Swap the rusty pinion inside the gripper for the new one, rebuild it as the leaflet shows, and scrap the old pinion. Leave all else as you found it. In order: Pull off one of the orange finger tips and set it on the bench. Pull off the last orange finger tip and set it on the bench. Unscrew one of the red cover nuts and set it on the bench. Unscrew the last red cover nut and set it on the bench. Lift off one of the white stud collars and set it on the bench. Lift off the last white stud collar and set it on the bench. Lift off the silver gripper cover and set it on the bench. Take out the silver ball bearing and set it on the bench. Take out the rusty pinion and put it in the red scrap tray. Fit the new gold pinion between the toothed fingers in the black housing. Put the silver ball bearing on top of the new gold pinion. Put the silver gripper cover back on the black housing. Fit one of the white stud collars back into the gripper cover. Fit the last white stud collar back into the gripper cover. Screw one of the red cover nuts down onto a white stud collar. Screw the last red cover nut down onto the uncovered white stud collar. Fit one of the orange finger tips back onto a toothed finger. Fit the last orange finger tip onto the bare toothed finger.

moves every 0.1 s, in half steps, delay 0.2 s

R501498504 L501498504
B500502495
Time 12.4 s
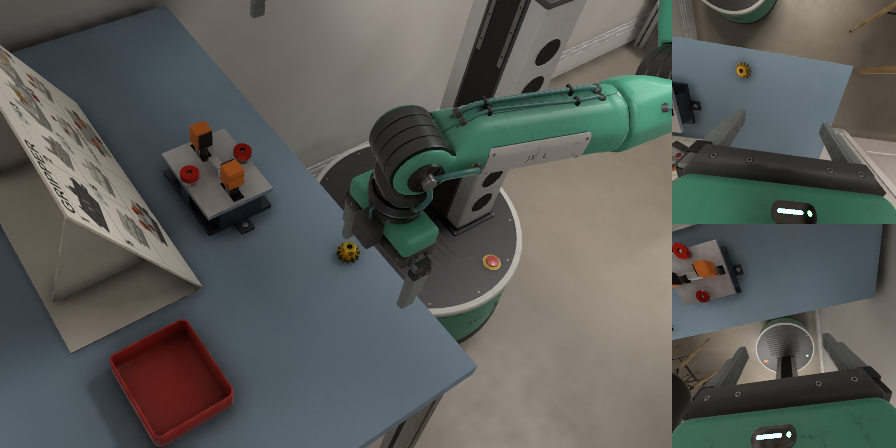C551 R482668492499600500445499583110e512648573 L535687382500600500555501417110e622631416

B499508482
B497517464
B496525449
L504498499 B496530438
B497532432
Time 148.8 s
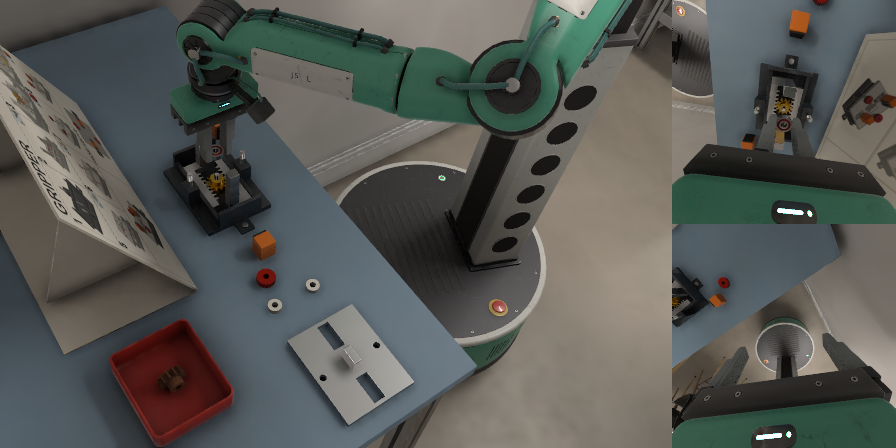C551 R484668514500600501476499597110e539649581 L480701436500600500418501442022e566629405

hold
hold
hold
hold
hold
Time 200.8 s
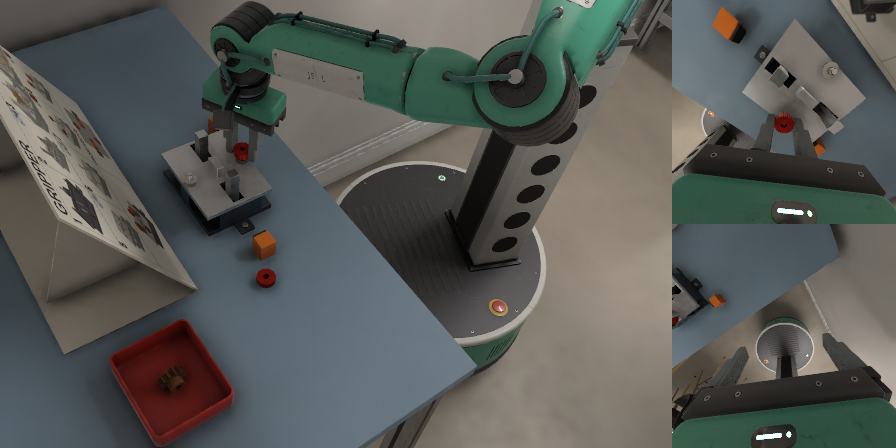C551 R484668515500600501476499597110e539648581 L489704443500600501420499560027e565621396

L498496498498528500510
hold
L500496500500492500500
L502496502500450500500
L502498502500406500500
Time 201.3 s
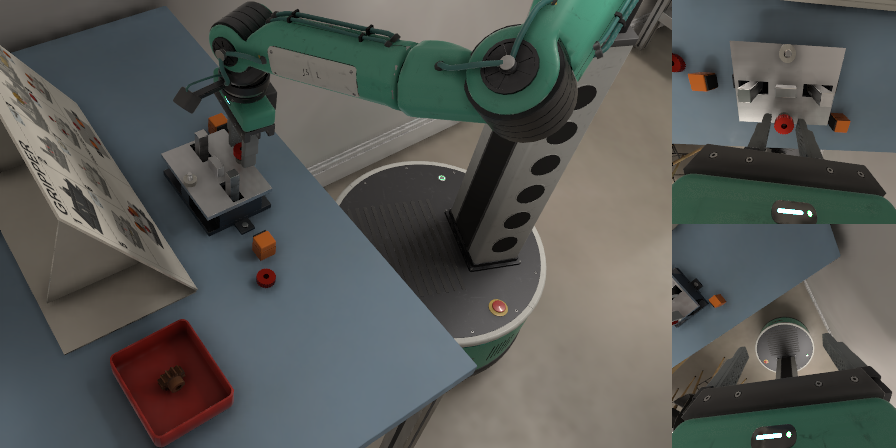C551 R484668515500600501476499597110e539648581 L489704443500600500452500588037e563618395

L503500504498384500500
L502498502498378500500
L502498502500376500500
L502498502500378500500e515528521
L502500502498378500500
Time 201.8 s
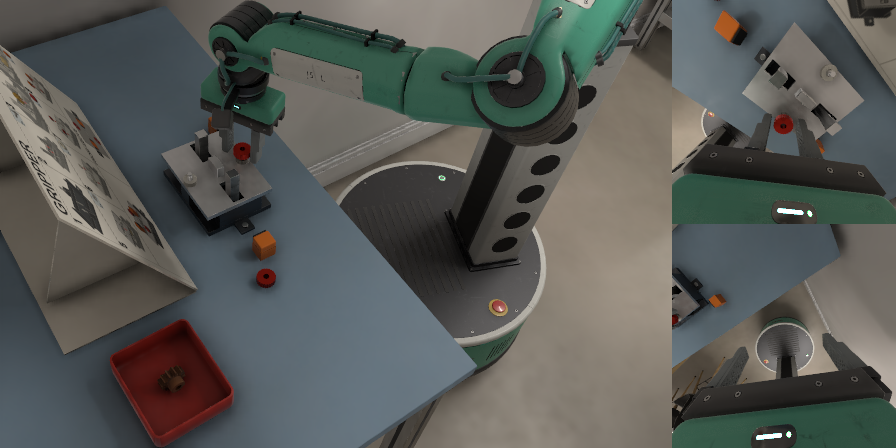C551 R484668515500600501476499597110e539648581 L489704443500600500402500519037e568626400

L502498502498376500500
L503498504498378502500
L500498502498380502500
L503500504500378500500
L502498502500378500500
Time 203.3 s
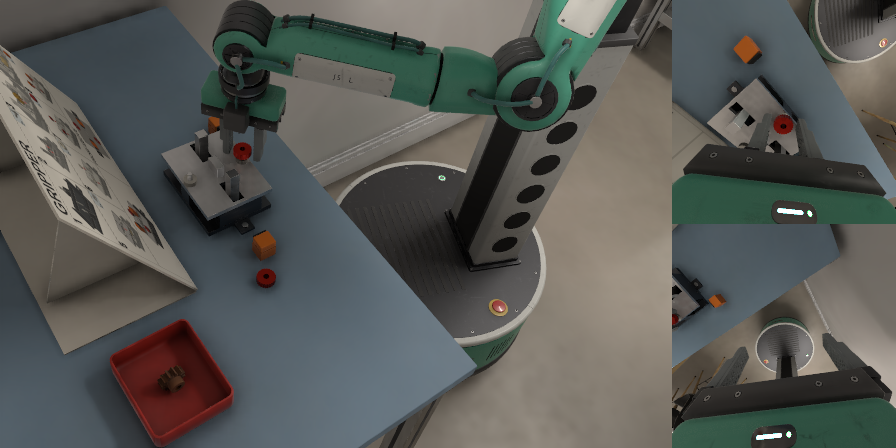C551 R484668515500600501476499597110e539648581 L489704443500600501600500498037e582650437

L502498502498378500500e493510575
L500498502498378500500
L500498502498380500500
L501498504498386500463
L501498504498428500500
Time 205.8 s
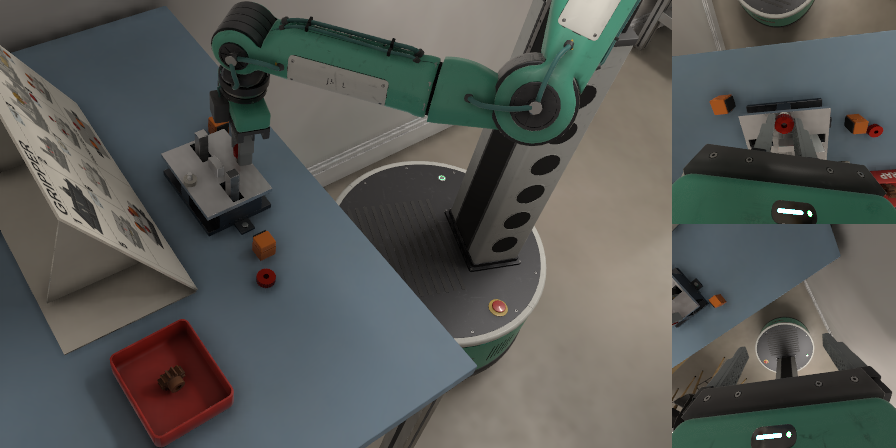C551 R484668515500600501476499597110e539648581 L488704443499600500512500401026e578640415

L504496501500624498500
L504496501498622498500
L502496500498620498500
L502496500498622498500
L502496500500622498500
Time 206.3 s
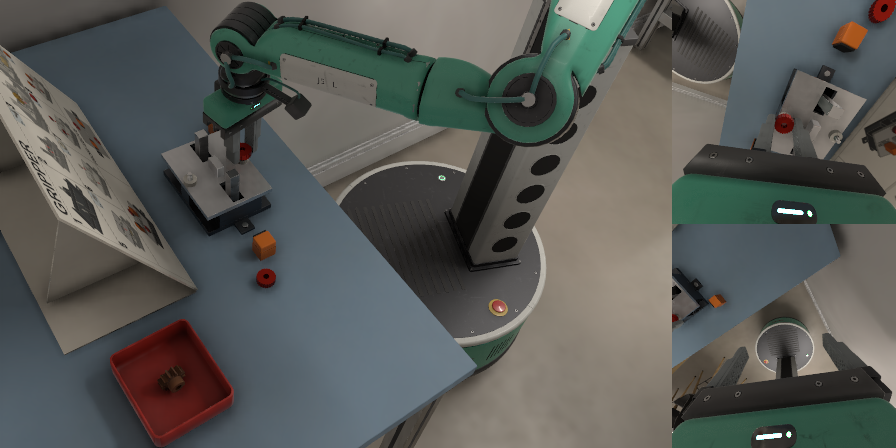C551 R484668515500600501476499597110e539648581 L489704443500600501417500444026e572631404

L502496500500622498500
L502496498500622500500
L500496498498622500500
L500496498498622500500
L500496498498614500500
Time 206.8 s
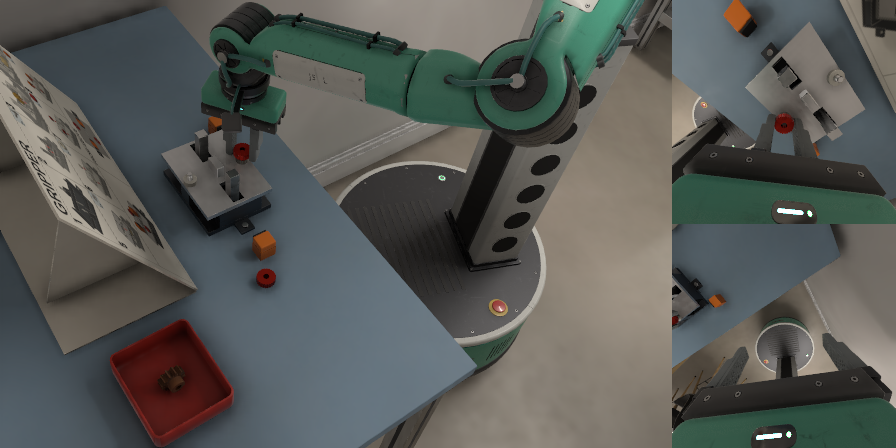C551 R484668515500600501476499597110e539648581 L489705443500600501413500549026e566623398

L500496498498574500500
L498496498498528500510
hold
hold
L502498502500498500500
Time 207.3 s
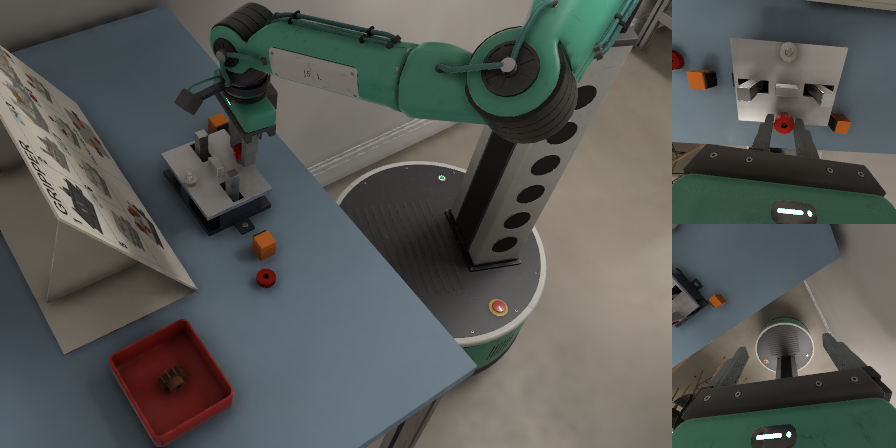C551 R484668515500600501476499597110e539648581 L489704443500600500451500587036e563619395

L502496502500490500500
L502496502500450500500
L502498502500406500500
L503500504500384500500
L502500502498380500500
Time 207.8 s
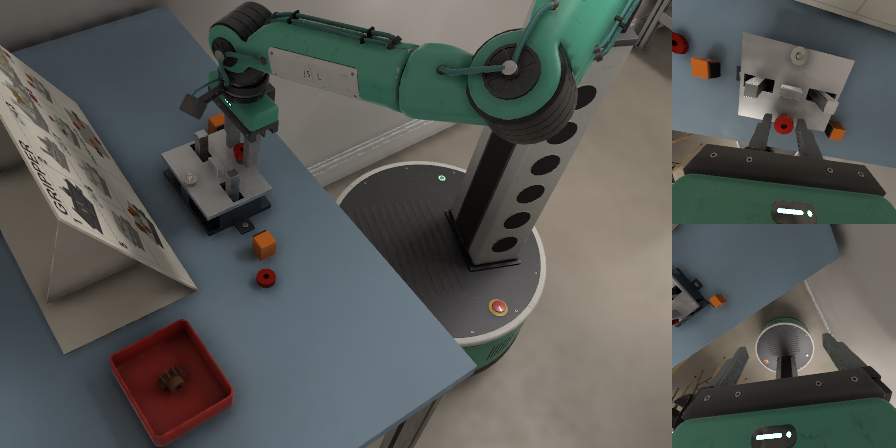C551 R484668515500600501476499597110e539648581 L489704443500600501424500565036e565621397

L503498504498376500500
L502498502500378502500e515528523
L502498502500378502500
L500498502498376500500
L503498504500378500500
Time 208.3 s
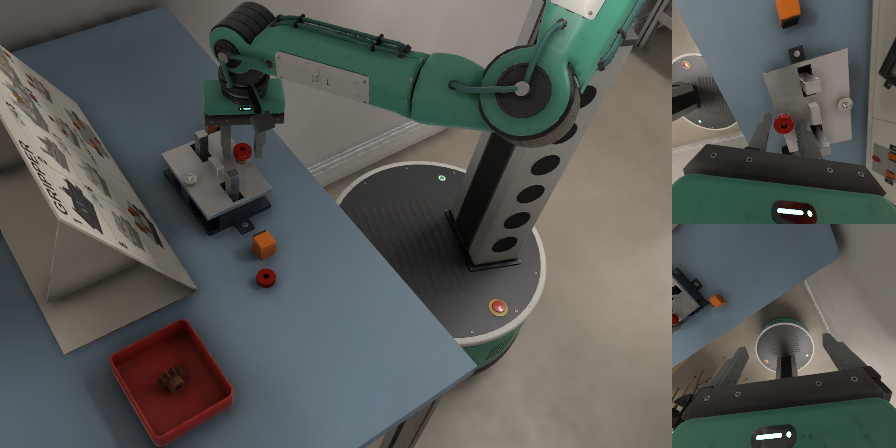C551 R484668515500600501476499597110e539648581 L489704443500600501407500462036e571629402

L502498502500378500500
L502498502498378500500
L500498502498378500500
L501500504498378500500
L503500504500378500500
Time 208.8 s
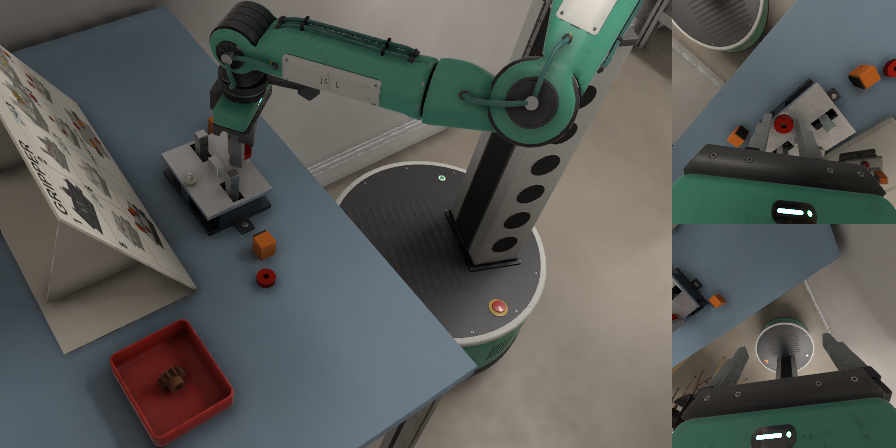C551 R484668515500600501476499597110e539648581 L489704443500600500491500400036e576638412

L503498504498378500500
L502498502498378502500
L502498502498378502500
L502500502498378500500e507526562
L501498504498378500500
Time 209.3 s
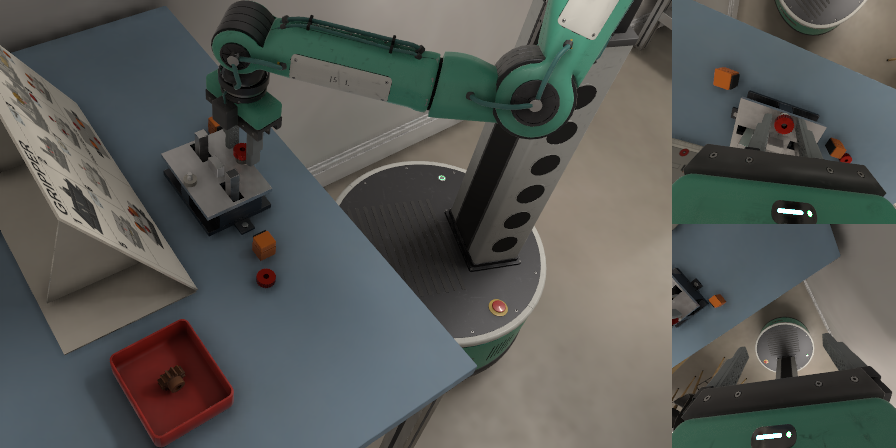C551 R484668515500600501476499597110e539648581 L489704443500600500585500447036e581647427

L501498504498378500500
L503498504498376500500
L502498502498376500500
L502498502498378500500e492506577
L500498502498380502500
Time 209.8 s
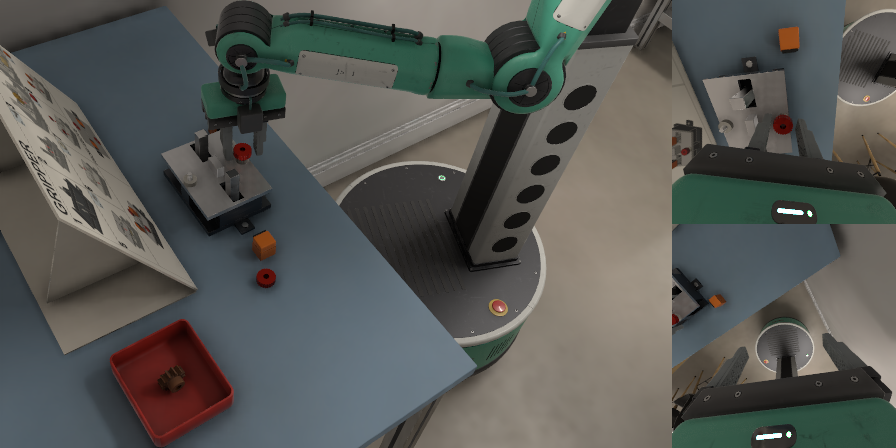C551 R484668515500600501476499597110e539649581 L489704443501600500585499553036e582652447

L500498502498378500500
L500498502498386500464e481496574
L500498502498428500500
L500498502498472500500
hold
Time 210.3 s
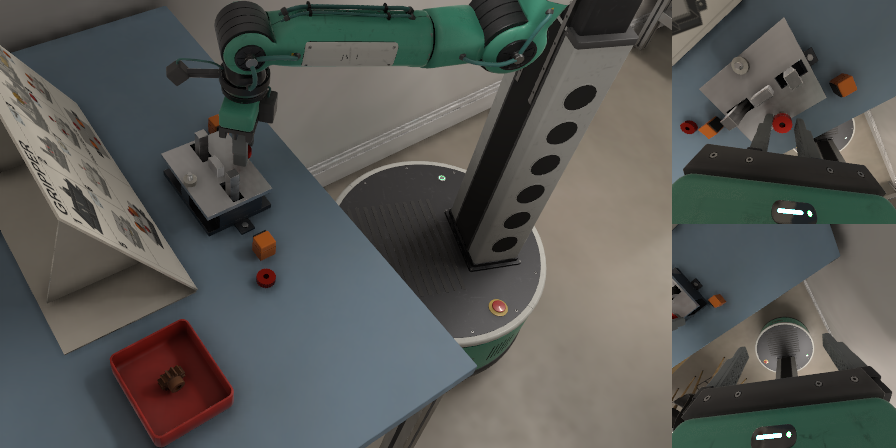C551 R484668515500600501476499597110e539649581 L489704442500600500504500600027e579652465

hold
hold
L501498506500548500500
L501498506500592500500e509504437
L501498506500614500500
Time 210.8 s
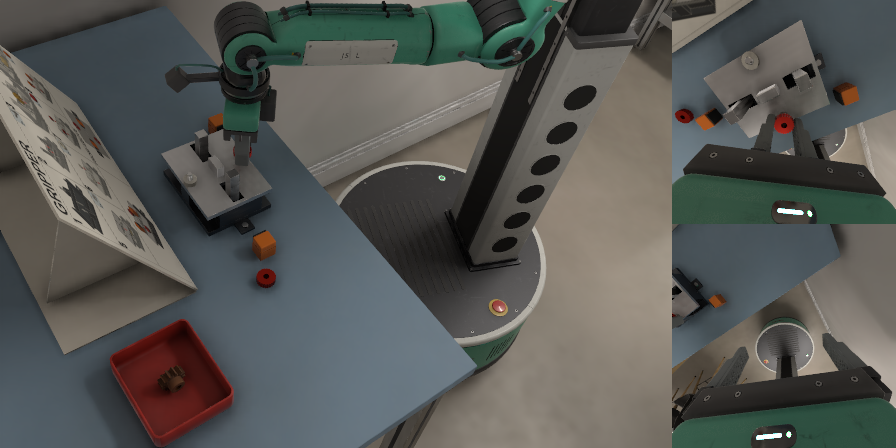C551 R484668515500600501476499597110e539649581 L489704442500600500512500599027e580652464

L501498506502616500500
L501498506502616500500e504492422
L501498506502616500500
L501498506502616500500
L501498506502616500500
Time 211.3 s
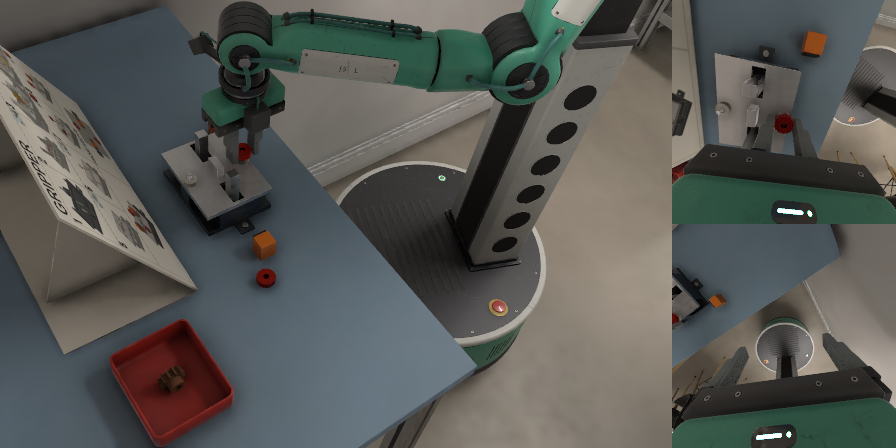C551 R484668514500600501476499597110e539648581 L489704442500600500590500543026e582651444

L503498505502614498500e491480426
L503498505500614498500
L503498504500614498500
L503498504502614498500
L503498504502614498500
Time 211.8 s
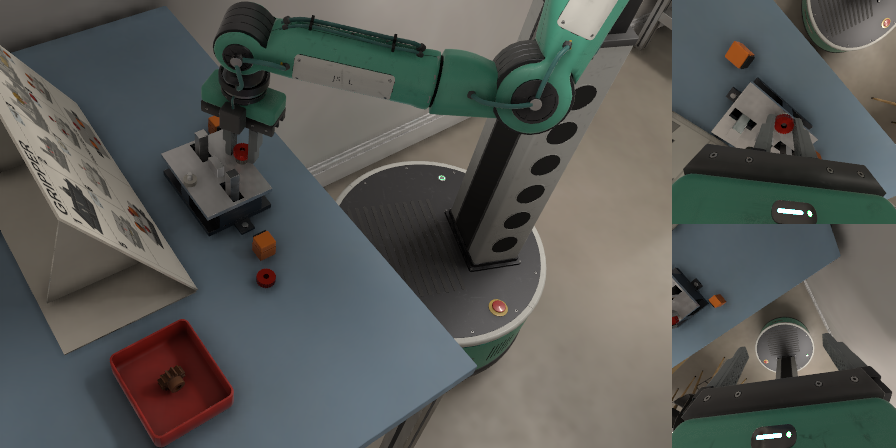C551 R484668515500600501476499597110e539649581 L489704443499600500583500444026e581646426

L503496504500614498500
L503496504500612500500
L502496502500612500500
L502496502500612498500
L502496502500614498500
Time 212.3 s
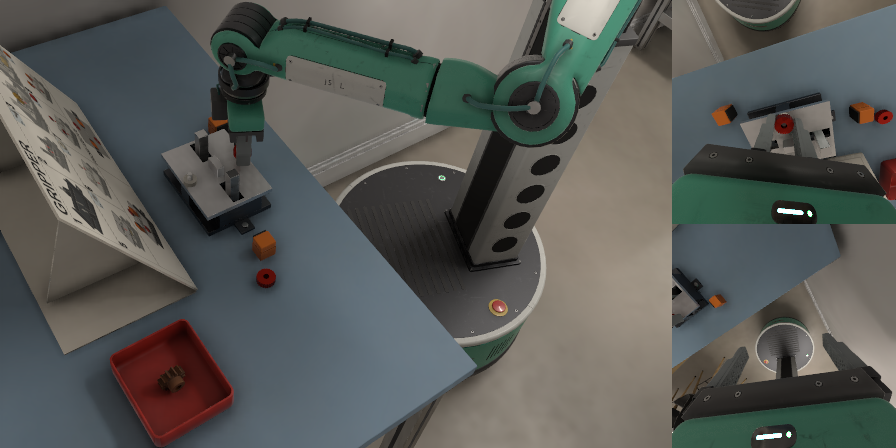C551 R484668515500600501476499597110e539649581 L489705443500600500497500400026e577639413

L502496502500612500500e473462461
L502496502500614500500
L502496500500612500500
L502496500500608500500
L502496500500588500500
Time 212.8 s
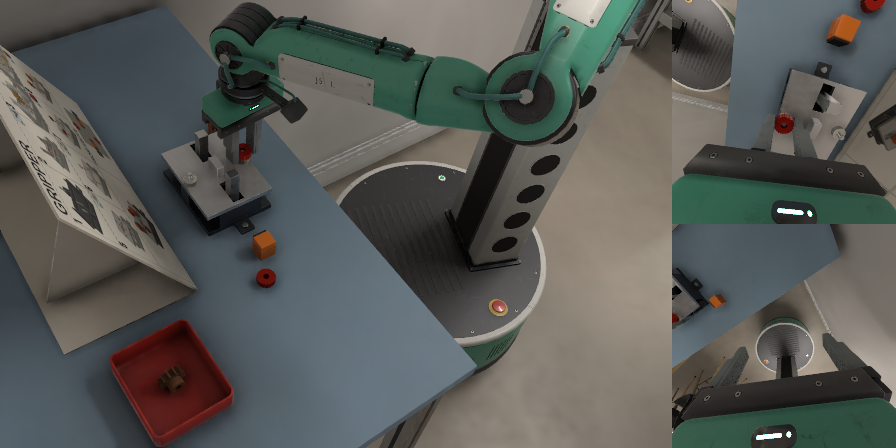C551 R484668515500600501476499597110e539648581 L489705443500600501413500451026e571630403

L502496500498568500500
L500496500498558500500
L500496500500554500500
L500496500500554500500
L500496500500554500500
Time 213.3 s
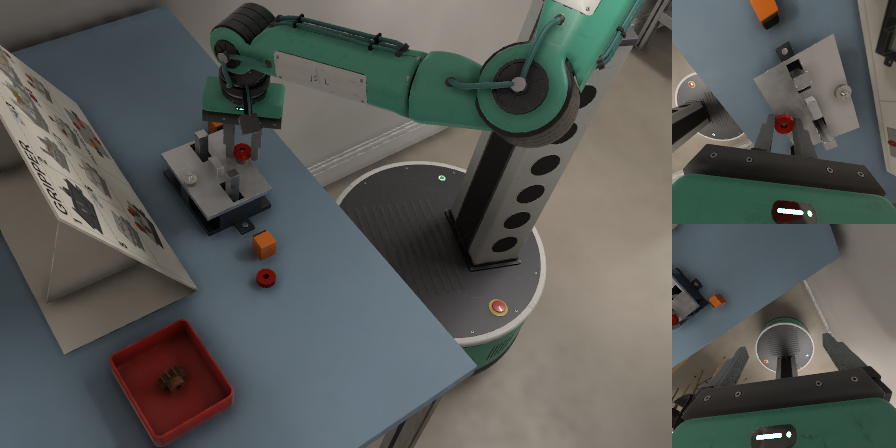C551 R484668515500600501476499597110e539648581 L489705443500600501401500514026e568625399

L500496500498556500500
L500496500498556500500
L500496500498556500500
L500496500498554500500
L500496500498542500500
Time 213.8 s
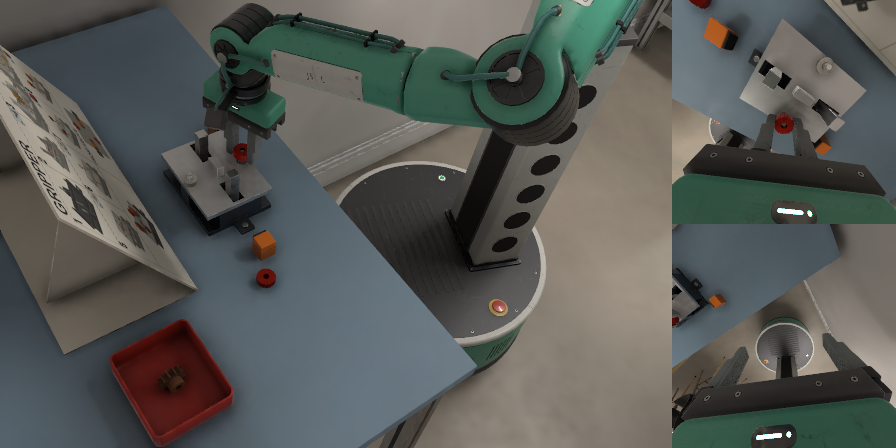C551 R484668515500600501476499597110e539648581 L489705443500600501419500559026e565621397

L502498502500490500500
hold
hold
hold
hold
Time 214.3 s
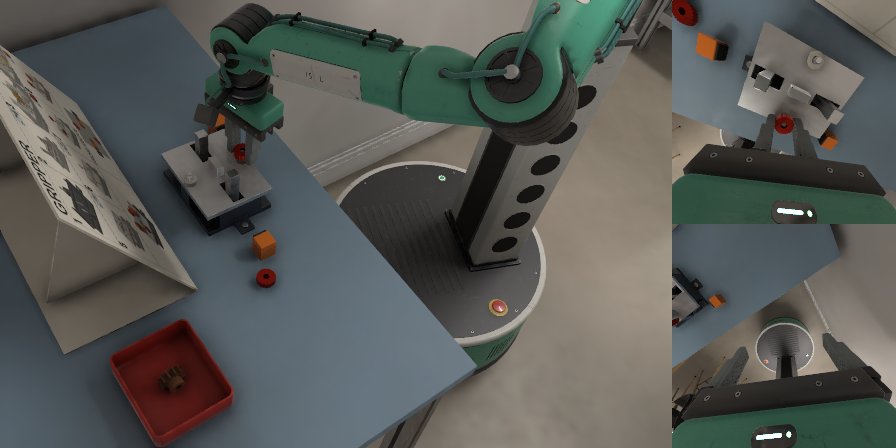C551 R484668515500600501476499597110e539648581 L489705443500600501423499564026e565621397

L500498502500498500514
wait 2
L502498502
L502494502
L502476502
L503456495500494500500
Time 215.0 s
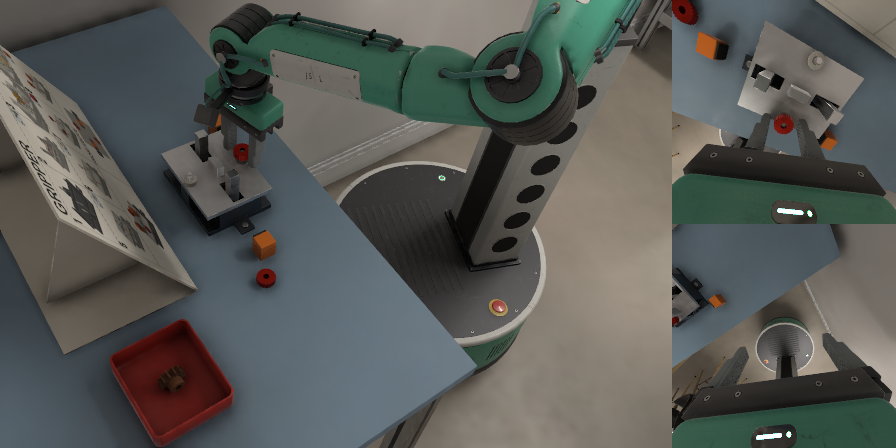C551 R484668515500600501476499597110e539648581 L489705443500600501422499563040e565621397

L510446471500474500500
L519448443500452500500
L527468415500432500500
L530492398500418500500
L531514393500414500500
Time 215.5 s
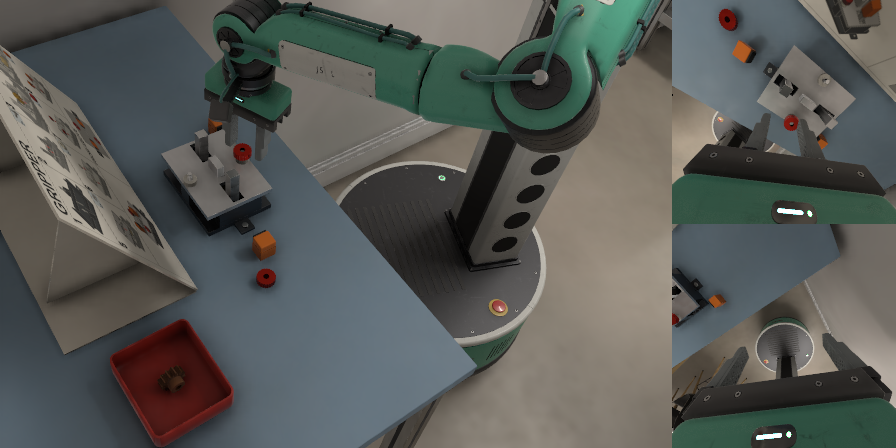C551 R484668515500600500476499597110e539648581 L492694432500600501407499536040e572617389

L529526396498416500500
L529540402498420500500
L528548410500424500500
L524550421500434500500
L518546439498446500500
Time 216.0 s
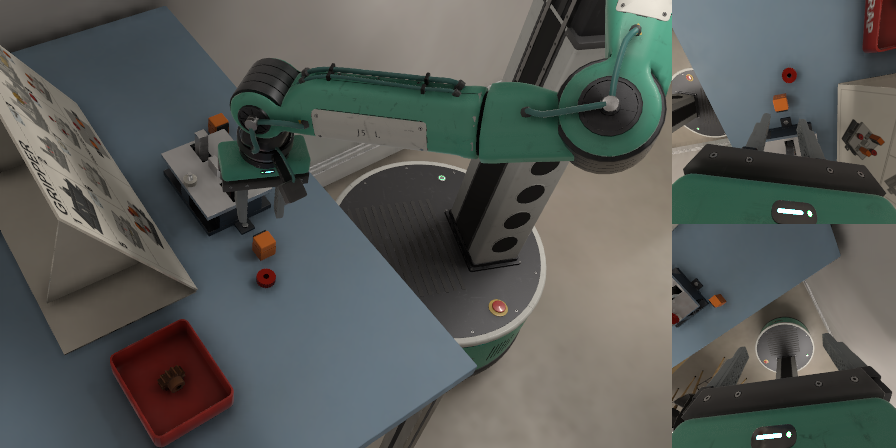C551 R484668515500600501476499597110e539648581 L499702405500600501407500463040e585617384

L511540463498468500500
L507530486
L502514500
L502502502
hold
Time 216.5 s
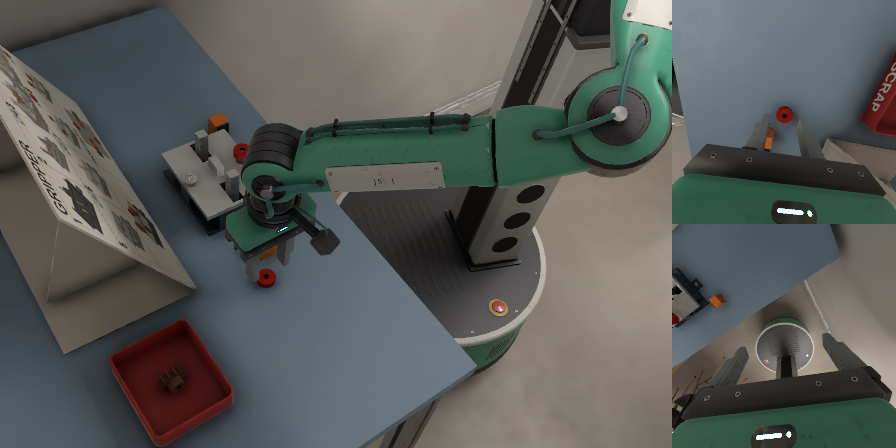C551 R484668515500600501476499597110e539648581 L501712396500600500419500441040e587620386

hold
hold
hold
L500514502
L498528502500502498500
L498532502
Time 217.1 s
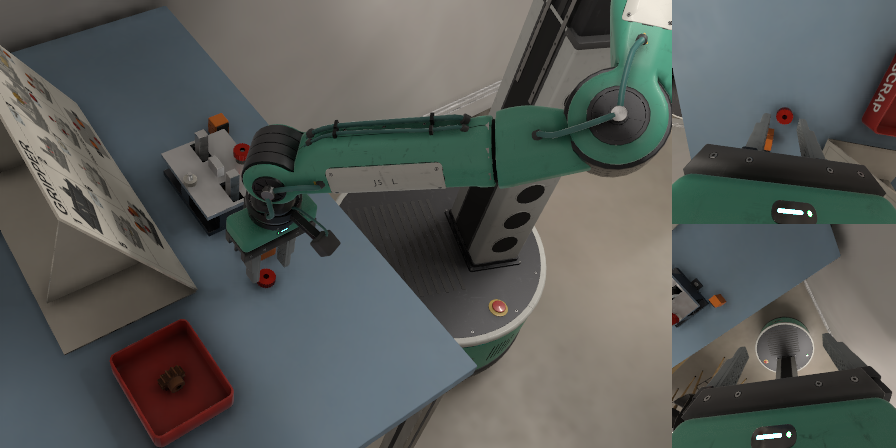C551 R484668514500600501476499597110e539648581 L501712396500600500419500441040e586620386

L500524502
L502512502
hold
hold
L500498502500500502460
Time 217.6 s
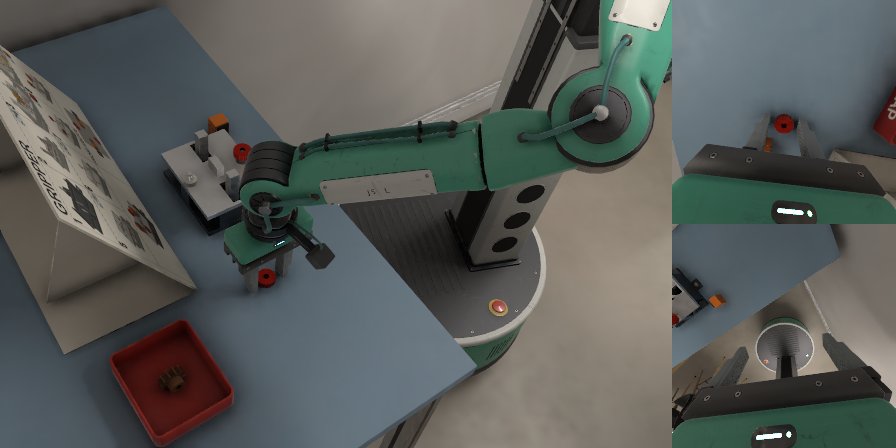C551 R484668515500600501476499597110e539648581 L501719396501600500419501442040e584623389

L500498502
hold
hold
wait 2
L501476504
L499456506500498500500
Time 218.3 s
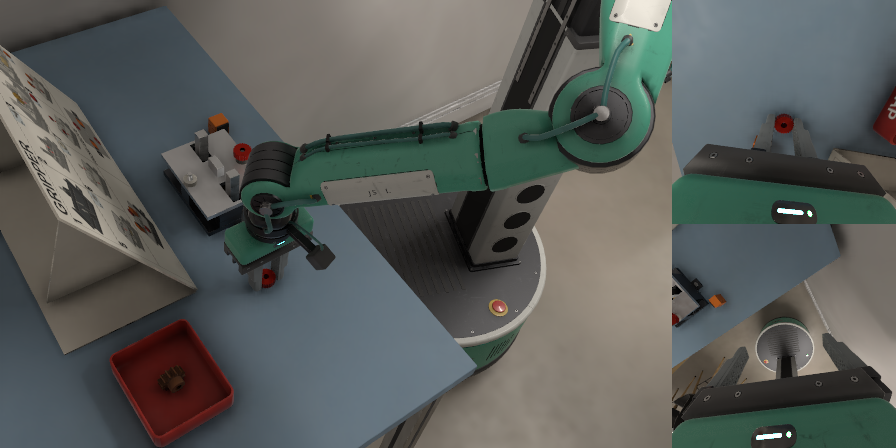C551 R484668515500600501476499597110e539648581 L501718396500600500419500442026e585623389

L489438515500482500500
L481432524500462500500
L465436540500436500500
L458446552500416500500
L451456559500406500500e456522536
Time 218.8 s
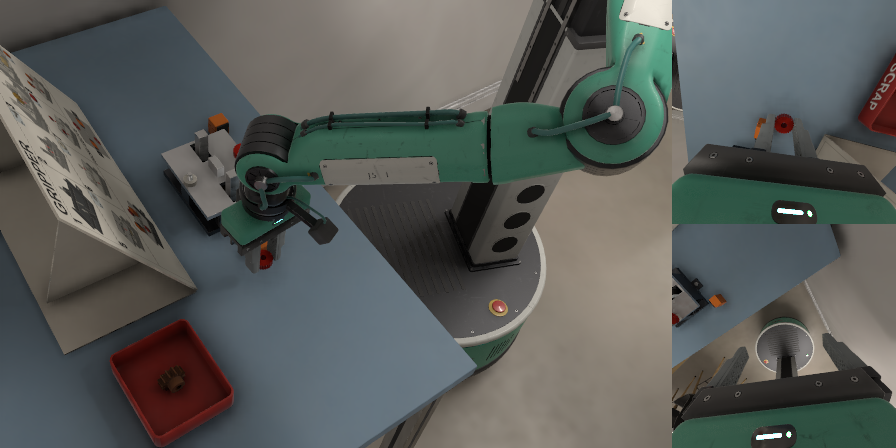C551 R484668514500600501476499597110e539648581 L498706399500600500431500428026e585621387

L449458560498404500500
L449464560498404500500
L451470559500404500500
L451478559500402500500
L451484559500402500500
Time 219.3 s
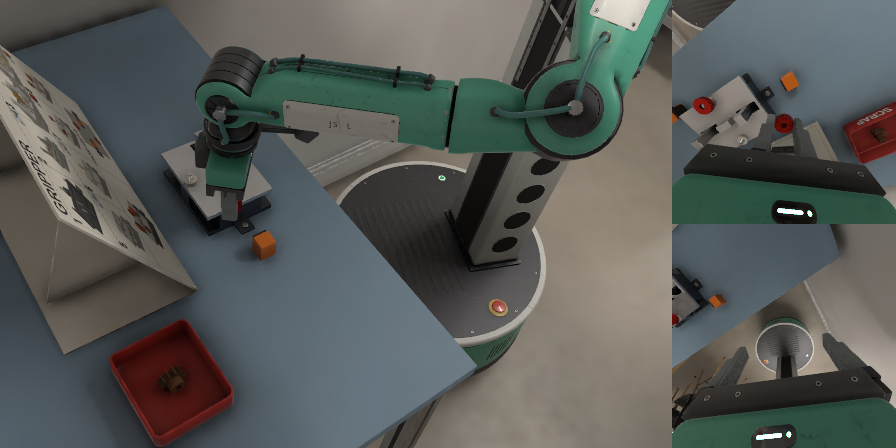C551 R484668515500600501476499597110e539648581 L485695414500600500508500400026e574627398

L451488559498404500500
L454492555498412500500
L466502542498434502500
L481508526498460502500
L494508509500482502500
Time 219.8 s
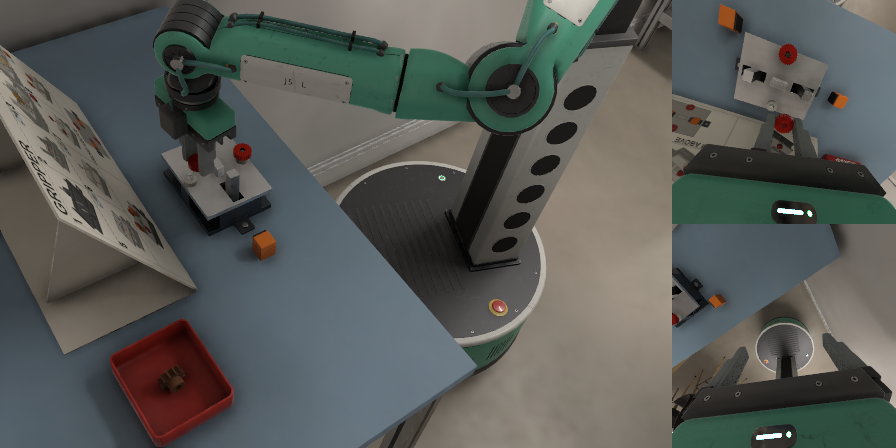C551 R484668515500600501476499597110e539648581 L472692428501600500579499439026e563634415

hold
L502498500500500500500
L502498502
hold
hold
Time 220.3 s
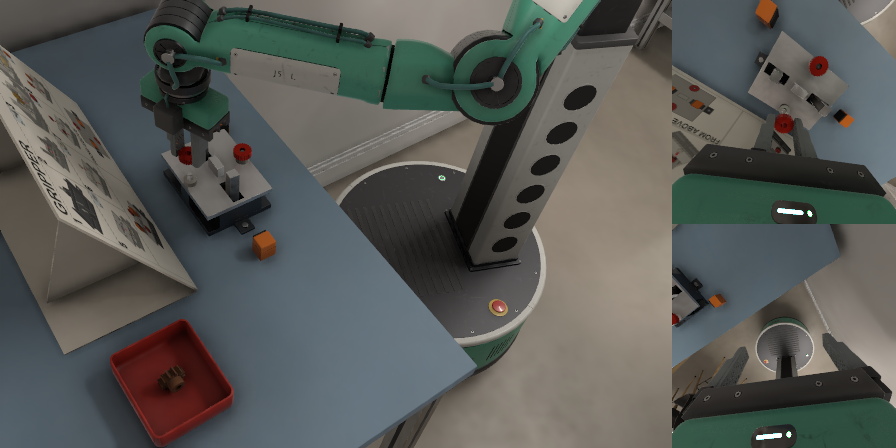C551 R484668515500600501476499597110e539648581 L470694430500600500586500449026e563634417

hold
hold
L502500502
L502504502
L502506502
L500508502
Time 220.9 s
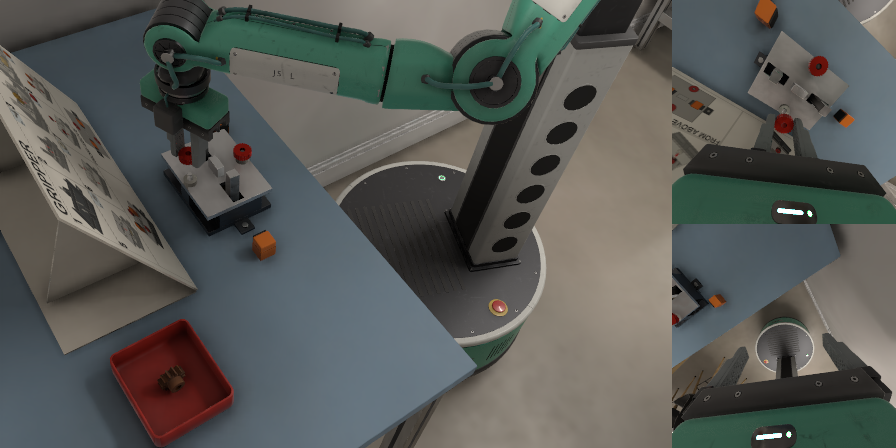C551 R484668515500600501476499597110e539648581 L470695430500600500586500449026e563634417

L500508502
L502508502
L504508501
L502510502
L502508502
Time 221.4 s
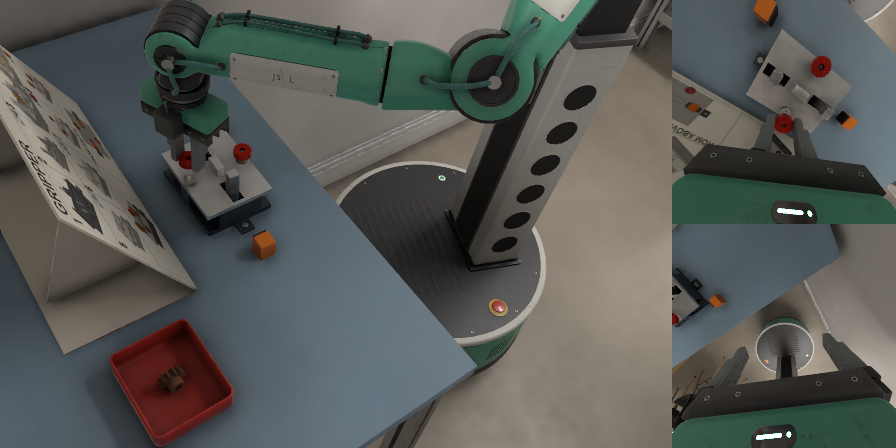C551 R484668515500600501476499597110e539648581 L470697430500600500586500449026e563635418

L502508502e495496497
L502508502
L502508500
L500508502
L502510502
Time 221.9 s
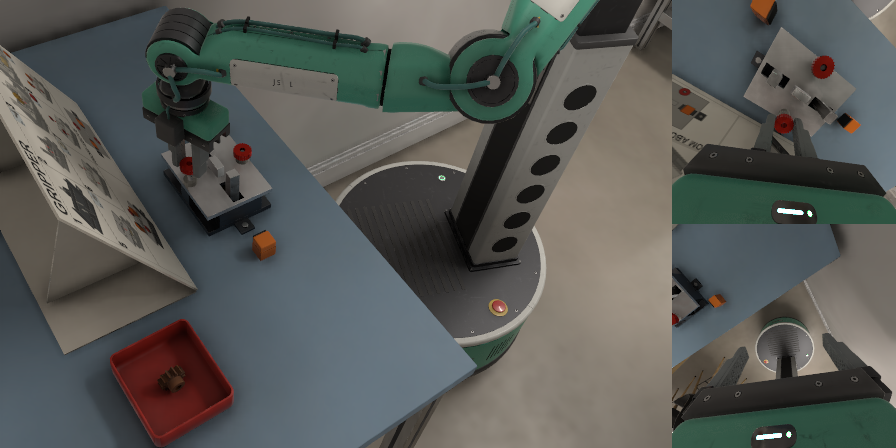C551 R484668515500600501476499597110e539648581 L470700430500600500586500449026e562635417

L502508502
L502508502
L502506502
hold
hold
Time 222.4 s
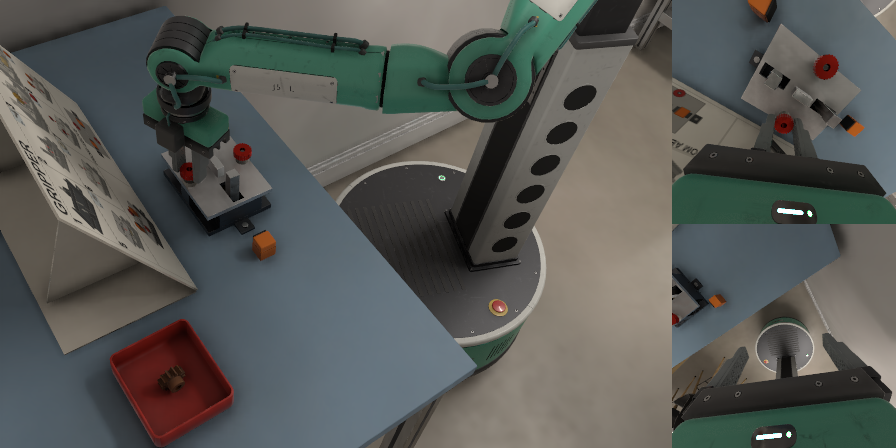C551 R484668515500600501476499597110e539648581 L470703430500600500586500449026e562635418

L501500504500544500500
L501500504500590500500
L500500502500612500500
L500500502502614500500
L500500502502614500500
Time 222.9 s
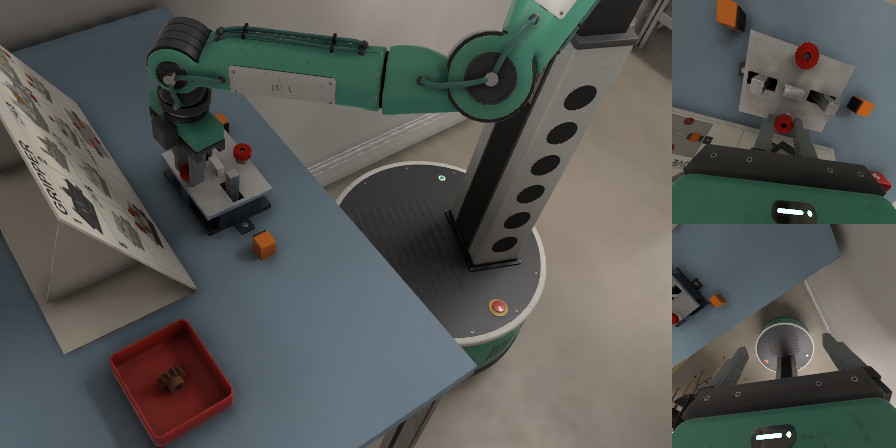C551 R484668515500600501476499597110e539648581 L470703430500600500550500413026e561632414

L500500502500612500500
L500500502500612500500
L500500502500612500500e483472477
L500498502500612500500
L500498502500612500500
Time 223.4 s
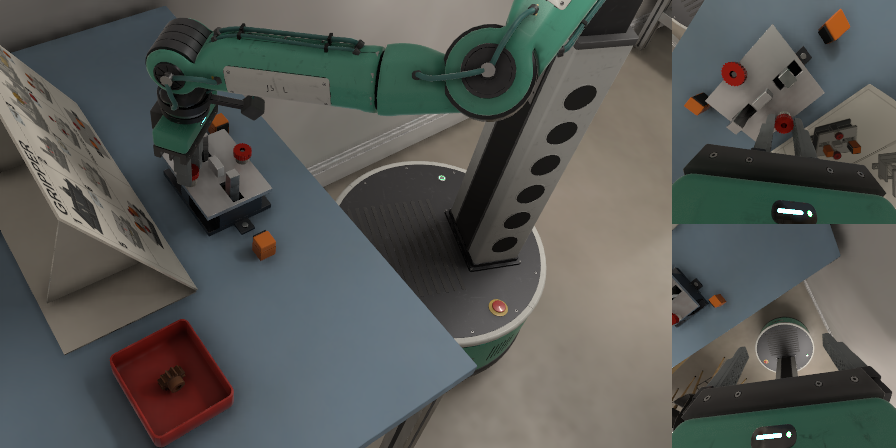C551 R484668515500600501476499597110e539648581 L471703430500600500453500412026e558626408

L500498502500612500500
L500498502500614500500
L500498502500612500500
L500498502500612500500
L500498502500614500500
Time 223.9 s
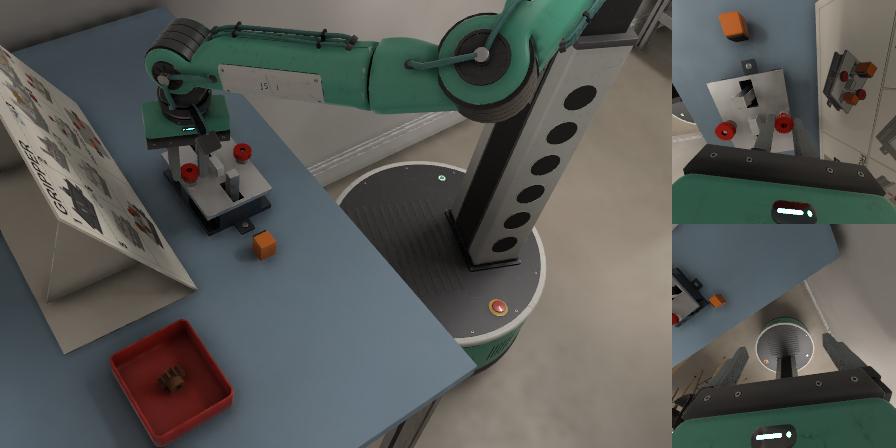C551 R484668515500600501476499597110e539648581 L471703430500600500400500493026e556620403

L500498502500612500500
L500498502500612500500
L500498502498614500500
L500498502498614498500e478476494
L500498502500606498500
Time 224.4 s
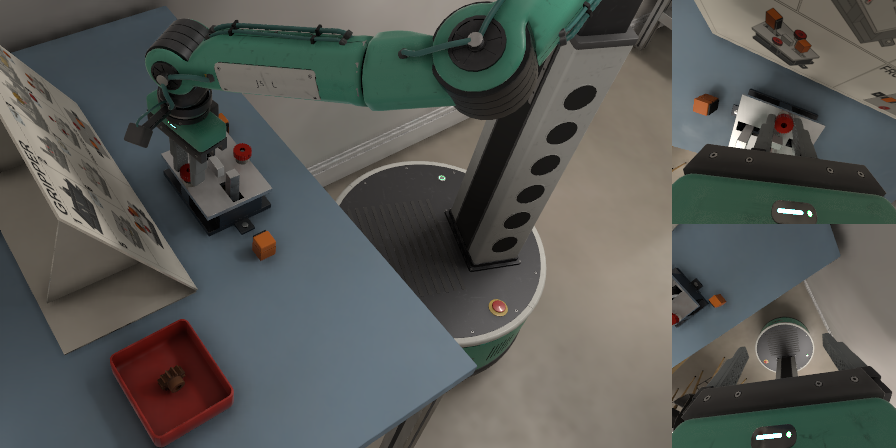C551 R484668515500600501476499597110e539648581 L471703430500600500442499581026e553615400

L500498502500566500500
L500498502498528500510
hold
hold
L502498500500498500500
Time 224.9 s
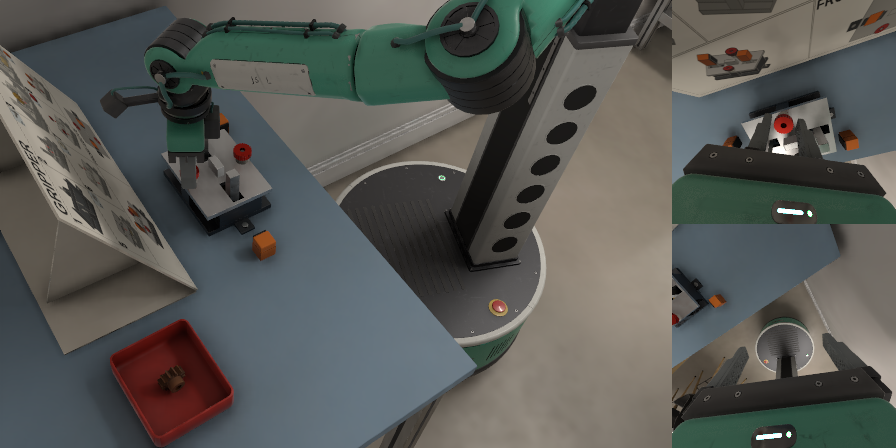C551 R484668515500600501476499597110e539649581 L470703430500600500489500599036e551612399

L502498502500490500500
L502498502500450500500
L502498502500406502500
L502498502500382502500
L503498504500378500500
